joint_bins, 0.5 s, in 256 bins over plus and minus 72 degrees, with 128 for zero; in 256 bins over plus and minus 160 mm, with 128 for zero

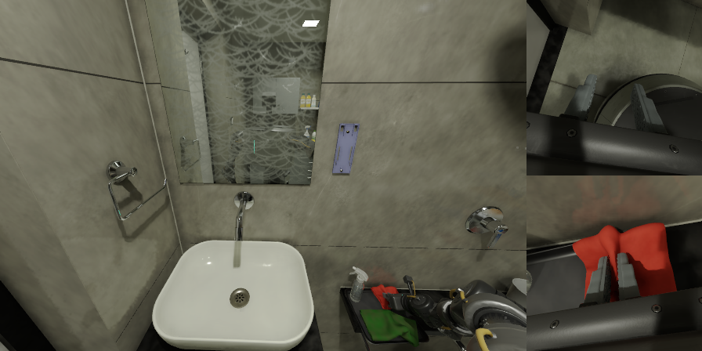R joints 29 64 -110 43 28 1 -55, 398 -781 636, 66 -26 -70, -37 -93 0, 10. L joints -11 31 -64 89 24 -31 -148, 248 196 498, 50 -18 -85, -34 -94 0, 44. Torso joints 718. Base. Head -24 22. Camera 135 -37 1452, 85 -38 -37, -41 -91 0

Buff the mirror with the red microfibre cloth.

139 143 126 154 123 122 118 12 128 128 128 128 128 128 128 102 128 128 128 128 128 128
